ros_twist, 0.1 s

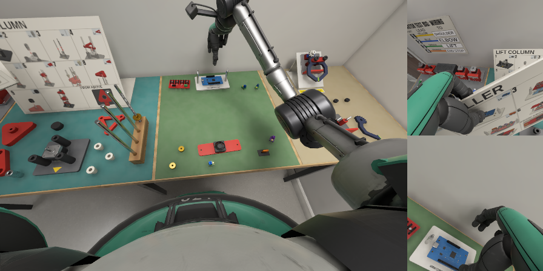R 656 -104 990, -1 2 -100, 100 2 -1, 70, tips 15 4 124, 23 89 125, 6 89 125, -10 40 66, -22 39 59. L 345 626 1322, 7 -27 -96, -79 -60 11, 0, tips 16 -35 124, 21 -47 125, 5 -48 123, -13 -47 122, -28 -49 109. Base. Head -6 56. Camera 109 -6 1312, 48 -6 -87, -10 -99 1

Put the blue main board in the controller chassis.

right_twist: {linear: {x: -0.014, y: -0.036, z: 0.003}, angular: {x: 0.00, y: 0.00, z: 0.04}}
right_gripper: {position: 0.070}
right_thumb: {thumb_x: 0.000, thumb_y: 0.000, thumb_z: 0.000}
right_index: {index_x: 0.000, index_y: 0.000, index_z: 0.000}
right_middle: {middle_x: 0.000, middle_y: 0.000, middle_z: 0.000}
right_ring: {ring_x: 0.000, ring_y: 0.000, ring_z: 0.000}
right_little: {little_x: 0.000, little_y: 0.000, little_z: 0.000}
left_twist: {linear: {x: 0.000, y: 0.000, z: 0.000}, angular: {x: 0.00, y: 0.00, z: 0.00}}
left_gripper: {position: 0.000}
left_thumb: {thumb_x: 0.000, thumb_y: 0.000, thumb_z: 0.000}
left_index: {index_x: 0.000, index_y: 0.000, index_z: 0.000}
left_middle: {middle_x: 0.000, middle_y: 0.000, middle_z: 0.000}
left_ring: {ring_x: 0.000, ring_y: 0.000, ring_z: 0.000}
left_little: {little_x: 0.000, little_y: 0.000, little_z: 0.000}
cmd_vel: {linear: {x: 0.008, y: 0.045}, angular: {z: -0.01}}
head: {pan: 0.00, tilt: 0.00}
